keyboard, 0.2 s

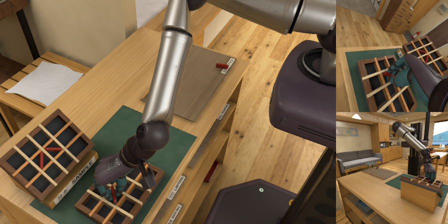R -145 762 418, -2 100 -1, -98 -2 -19, 4, tips 14 36 125, 24 54 126, 6 56 126, -10 42 59, -22 41 54. Base. Camera 810, 0 73 69, 100 0 0

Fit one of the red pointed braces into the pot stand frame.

> f2 x4
